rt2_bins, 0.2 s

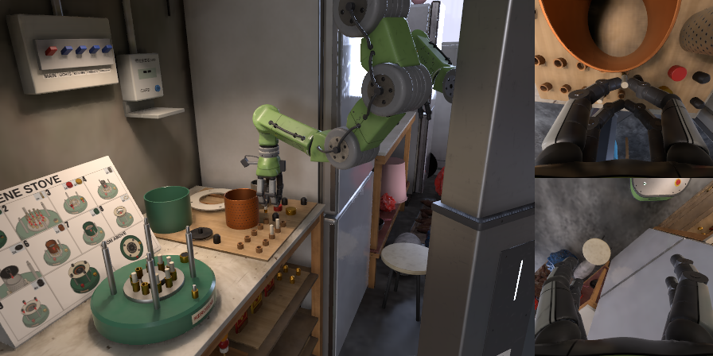R 466 -296 270, 0 0 -100, 0 100 0, 126, tips 18 -74 147, 18 74 147, -18 74 147, -18 -74 147. L 415 282 84, 0 0 -100, 72 -70 0, 5, tips 18 11 146, 18 -10 146, -18 -4 147, -18 7 146. Base. Camera -591 726 542, 87 -37 -33, -41 -91 -4

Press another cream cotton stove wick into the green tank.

0 128 128 128 128 128 128 0 128 128 128 128 128 128 128 128 128 128 128 128 128 128 128 128 128 128 255 128 128 128 128 128 128 128 128 128 128 128 128 128 128 128
